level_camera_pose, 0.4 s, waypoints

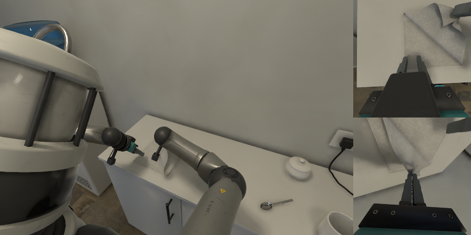R -63 587 627, -1 74 67, -82 -39 42, 2. L -204 626 599, 22 86 46, 88 2 -47, 25. Camera 676, -2 58 81, 100 4 0
R484647407499574567418461542002 L449657400522586546588502453025

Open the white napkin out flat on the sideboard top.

R486647408497574567423456545001 L451660399523586546588502453025
